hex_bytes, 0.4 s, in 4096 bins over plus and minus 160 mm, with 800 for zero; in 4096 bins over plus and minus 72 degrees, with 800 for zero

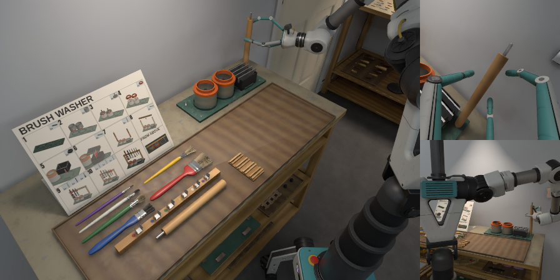R 188 652 1281, -91 10 40, 40 -2 92, 86, tips 0 -50 199, 43 25 199, -42 24 199. Base. Camera 851, 1 72 70, 100 -2 0

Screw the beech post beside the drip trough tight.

8828077FA7A577582081D800800800800800800800800800800800800
